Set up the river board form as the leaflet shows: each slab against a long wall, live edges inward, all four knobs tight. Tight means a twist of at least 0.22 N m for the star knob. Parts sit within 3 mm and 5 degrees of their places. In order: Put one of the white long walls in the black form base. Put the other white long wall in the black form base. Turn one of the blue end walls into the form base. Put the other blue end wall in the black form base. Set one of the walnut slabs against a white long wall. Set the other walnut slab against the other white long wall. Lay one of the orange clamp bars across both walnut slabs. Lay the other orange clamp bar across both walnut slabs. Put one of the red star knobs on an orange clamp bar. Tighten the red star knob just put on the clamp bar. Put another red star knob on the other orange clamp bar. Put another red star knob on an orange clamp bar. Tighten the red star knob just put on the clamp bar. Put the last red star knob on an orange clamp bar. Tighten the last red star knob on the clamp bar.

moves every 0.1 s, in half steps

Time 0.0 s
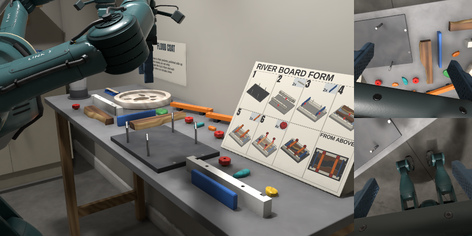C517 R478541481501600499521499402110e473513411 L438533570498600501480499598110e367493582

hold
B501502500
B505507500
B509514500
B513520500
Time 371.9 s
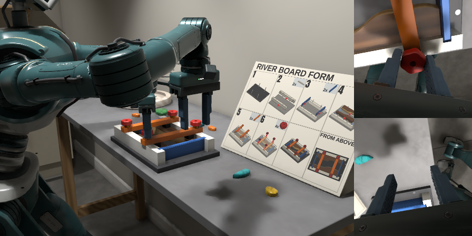C517 R507568464500600499416499446051e476524397 L475589514501600499514499401034e462541588

L502504501499592498500
L502504501500592500500
L502502501500592500500
L502502501500592500500
L502502501500592500500
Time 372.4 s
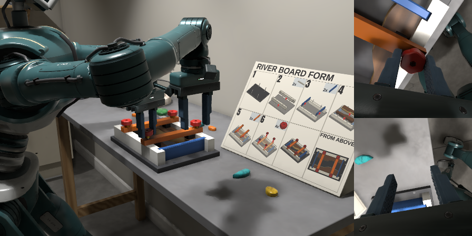C517 R507568464500600499416499446051e476524397 L474589512500600499426499433034e463541588

L502504501500570500500
L502504501500534500500
hold
hold
L500500500500500500500
hold
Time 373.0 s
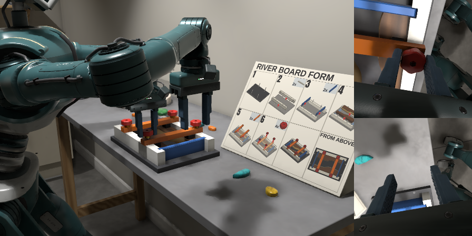C517 R507568464500600499416499446051e476524397 L474589512500600499412499452034e463540588

hold
hold
L500500500500500500515
L500500500500500500512
hold
hold
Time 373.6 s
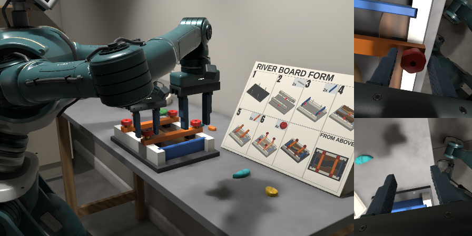C517 R507568464500600499416499446051e476524397 L474589512500600499412499453046e463540588

L500500500500496500500
L502502501500464500500
L502502501500424500500
L500502500500404500500
L500500500500398500500
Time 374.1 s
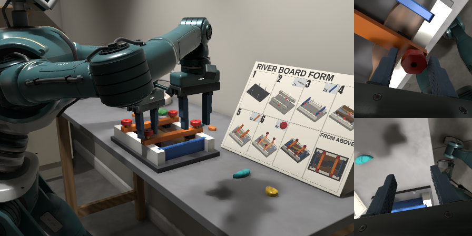C517 R507568464500600499416499446051e476524397 L475590513500600499444499417046e462541588

L500500500500398500500
L500500500500398500500
L500500500502400499500e501498502
L500500500502400499500
L500500500500398500500
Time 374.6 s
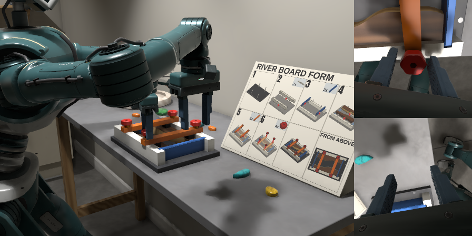C517 R507568464500600499416499446051e476525397 L476590514502600500527500404046e462542588

L500500500500398500500
L500502500500400500500
L500502500500400500500
L500500500500398500500
L500500500500398500500
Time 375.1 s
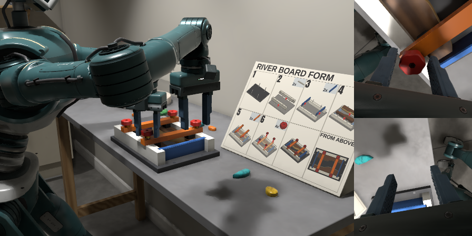C517 R507568464500600499416499446051e476525397 L475590516501600501597499476046e462545588

L500500500500400500500e500500500
L500500500502400499500
L500500500502398499500
L500500500500398500500
L500500500500398500500
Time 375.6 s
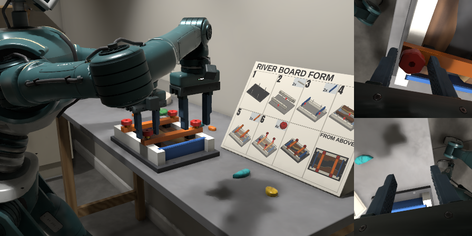C517 R507568464500600499416499446051e476525397 L474590516500600502581499559046e462546587

L500500500500398500500
L500500500500400500500
L500500500499400498500
L500500500499398498500e500502500
L500500500500398500500
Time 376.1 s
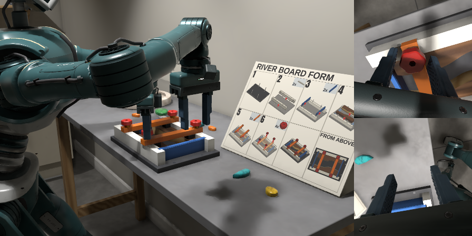C517 R507568464500600499416499446051e476525397 L472590514499600501488499599046e462548587

L500500500500400500500e500496500
L500500500500400500500e501480504
L500500500500398500500
L500500500500400500500
L500500500500434500500
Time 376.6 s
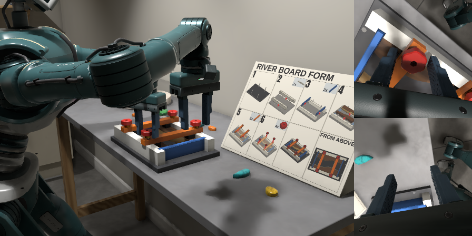C517 R507568464500600499416499445051e476525397 L473590513498600500412499547046e462547587

L500500500500474500500
hold
L500500500500500500496
hold
L500500500500502500496
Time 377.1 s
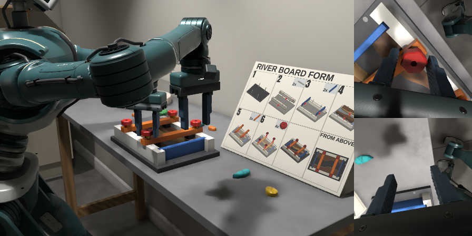C517 R507568464500600499416499446051e476525397 L473590513498600500407499537042e462547587

hold
L500500500500500500496
hold
L500500500499500498496
hold
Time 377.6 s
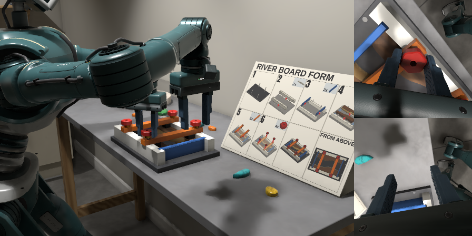C517 R507568464500600499416499446051e476525397 L473590513499600499407499537034e462547587

L500500500500500500496
L500500500500500500505
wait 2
L500500500500542500500
L499500498500586500500e501488502
L499500498500600500500
L499500498500602500500
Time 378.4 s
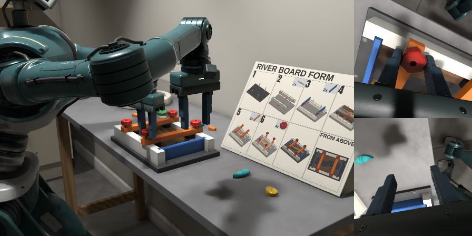C517 R507568464500600499416499445051e476524397 L473590514499600500437499578034e462545588

L499500498501602502500
L498500501501600502500
L498500501500600500500
L498500501500602500500
L498500501501602502500
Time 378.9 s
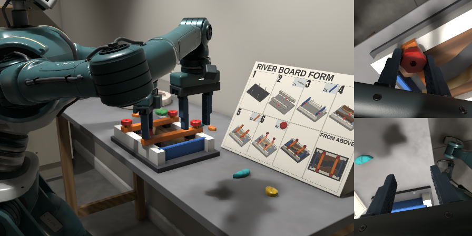C517 R507568464500600499416499446051e476524397 L473590515499600501528499596034e462544588

L499500502501602502500e501488502
L499500502500602500500
L499500504500600500500
L499500504501600502500
L501500504502602499500
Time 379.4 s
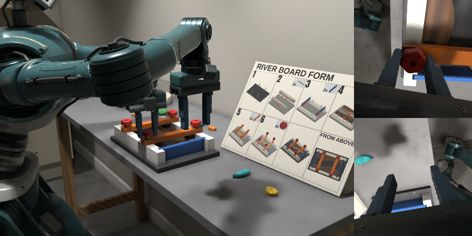C517 R507568464500600499416499446051e476524397 L474590515500600501595499532034e462543588

L501500504502602499500
L501500504502600499500
L502500506502600499500
L502500506502600499500
L503500505502600499500e501488502
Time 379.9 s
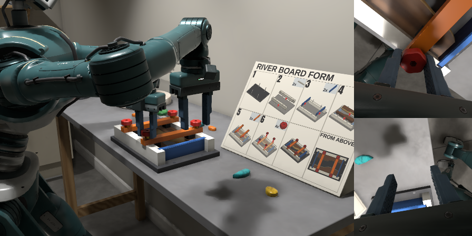C517 R507568464500600499416499446051e476524397 L475590514501600500580499440034e462542588

L503498505502602499500
L503498505502602499500
L503498505502600499500
L505498503500600500500
L505498503500600500500
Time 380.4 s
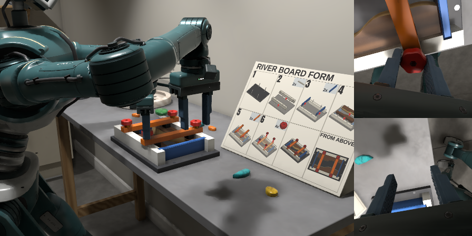C517 R507568464500600499416499446051e476524397 L475590513501600499496499400034e462541588

L505498503499600498500
L505500503499602498500
L505500503499602498500e500490500
L505500503499594498500
L505500503500556500500
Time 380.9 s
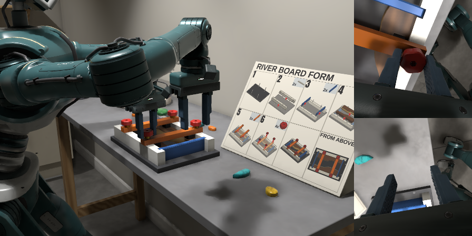C517 R507568464500600499416499446051e476524397 L474590513500600498417499445034e462539588

L502500501500520500500
hold
hold
L502500501500498500514
L502500501500498500512
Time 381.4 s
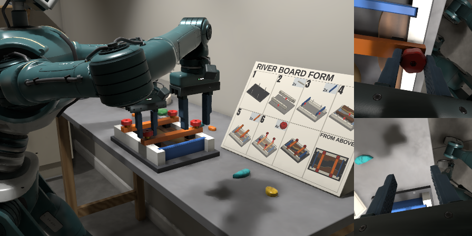C517 R507568464500600499416499446051e476524397 L474590513500600499412499452036e462539588

L502500501
hold
L500500500500494500500
L500500500500458500500
L500500500499418498500
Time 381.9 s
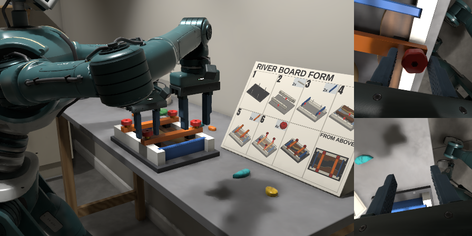C517 R507568464500600499416499446051e476524397 L474590513500600499415499447046e462540588

L500500500499402498500
L499498498500400500500
L499498498500398500500e501496498
L500500500500398500500
L500500500500398500500
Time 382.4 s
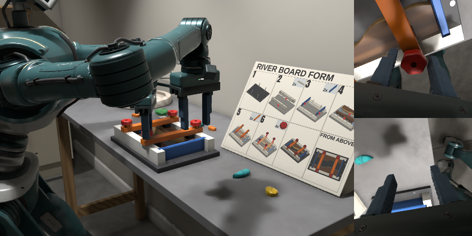C517 R507568464500600499416499446051e476524397 L476590514502600499502499400046e462540588

L500500500500398500500
L499502498500400500500
L499502498500400500500
L500500500500398500500e500498500
L500500500500400500500
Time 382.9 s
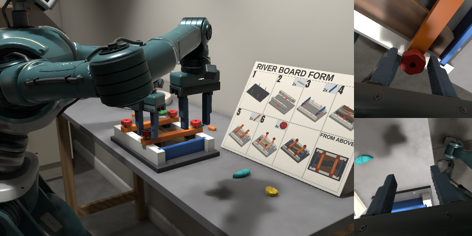C517 R507568464500600499416499446051e476524397 L475590515502600501583499445046e462541588

L500500500500400500500
L500500500500398500500
L500500500500398500500
L500500500500400500500
L500500500500400500500e500500500
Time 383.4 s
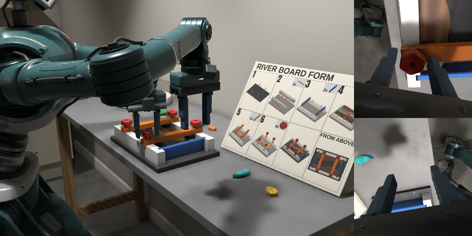C517 R507568464500600499416499446051e476524397 L474590516500600502593499537046e462543588

L500500500500398500500
L500500500500398500500
L500500500500398500500
L500500500500398500500
L500500500500400500500e500502500
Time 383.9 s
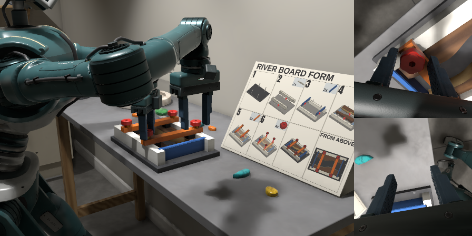C517 R507568464500600499416499446051e476524397 L473590515499600502522499597046e462545588

L500500500500400500500
L500498500500398500500
L500498500499398498500
L500500500499400498500
L500502500500400500500e500504500
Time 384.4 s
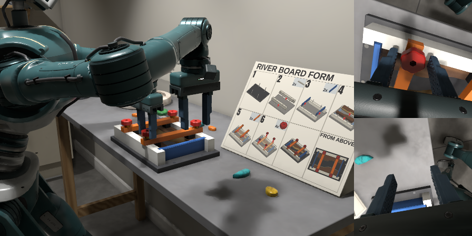C517 R507568464500600499416499446051e476524397 L472590514499600500440499580046e462546588

L500500500500406500500
L500498500500440500500
L500500500
hold
L500500500500500500496
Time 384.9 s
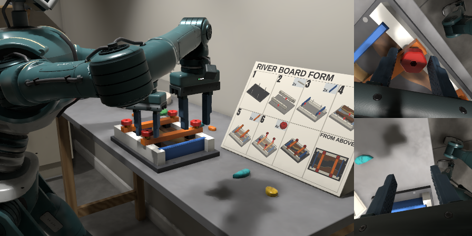C517 R507568464500600499416499446051e476524397 L473590513499600499407499537046e462547587

hold
L500500500500500500496
hold
L500500500500502500496
hold
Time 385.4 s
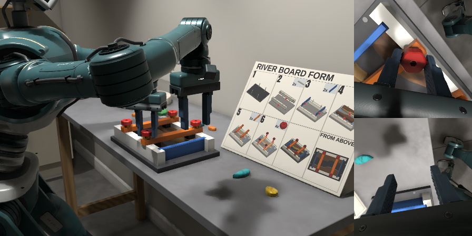C517 R507568464500600499416499446051e476524397 L473590513498600499407499537034e462547587

L502500499500500500496
hold
L502500499500500500496
L502500499500500500505
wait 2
L500500500500542500500
L500500500500586500500
L500500500500600500500
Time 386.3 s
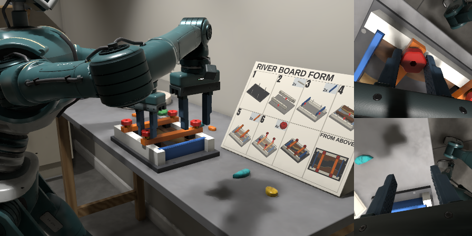C517 R507568464500600499416499446051e476524397 L473590513498600500424499565034e462546587

L500500500500600500500
L500500500500600500500e501488502
L500500500500602500500
L499500502500602500500
L499500502501602502500
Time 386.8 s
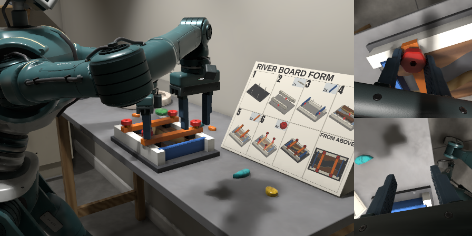C517 R507568464500600499416499446051e476524397 L473590514499600501500499600034e462544588

L499500502501600502500
L499500502500600500500
L499500502500602500500
L499500504500602500500e500488500
L499500504502602499500
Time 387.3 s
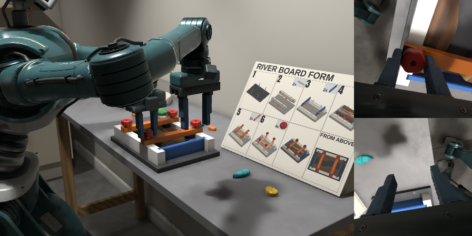C517 R507568464500600499416499446051e476524397 L474590515500600502582499557034e462543588

L499500504502600499500
L501500504502600499500
L501500504502602499500
L501500504502602499500
L501500504502602499500
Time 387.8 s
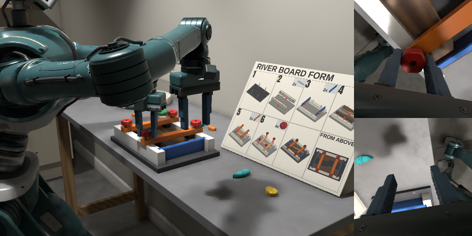C517 R507568464500600499416499446051e476524397 L475590515501600501590499456034e462542588

L501500504502600499500
L501500504500600500500
L503500503500602500500
L503500503502600499500e501488502
L503500503502600499500
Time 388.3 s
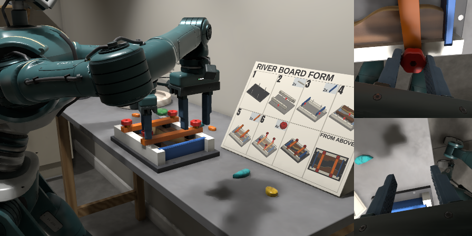C517 R507568464500600499416499446051e476524397 L475590514501600499516499401034e462540588

L503500503500602500500
L502500501500602500500
L502500501500600500500
L502500501500600500500
L502500501500594500500
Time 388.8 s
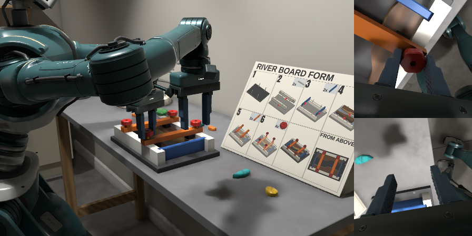C517 R507568464500600499416499446051e476524397 L474590513500600499428499431034e462540588

L502500501500560500500
hold
hold
hold
L502500501500500500514
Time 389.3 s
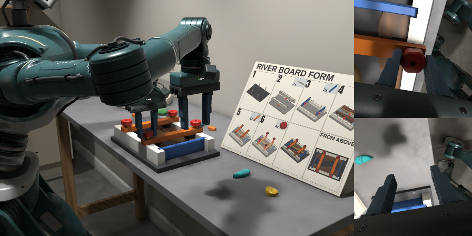C517 R507568464500600499416499446051e476524397 L474590512500600499412499452034e462540588

L502500501500500500512
hold
hold
L499500498500476500500
L499500498500436500500e501496502
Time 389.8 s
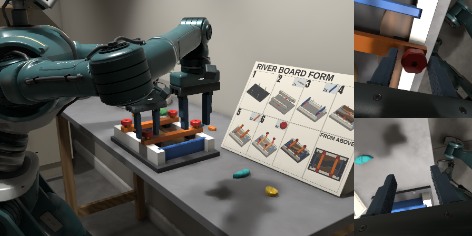C517 R507568464500600499416499446051e476524397 L474590513500600499420499440046e462540588

L500500500500408500500
L500500500500400500500
L500500500500398500500
L500500500500398500500
L500500500499398498500
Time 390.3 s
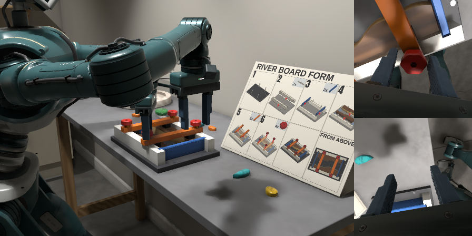C517 R507568464500600499416499446051e476524397 L476590514501600499502499400046e462541588

L500500500500400500500
L500498500500400500500e501494498
L500500500500398500500
L500500500500398500500
L500500500500398500500
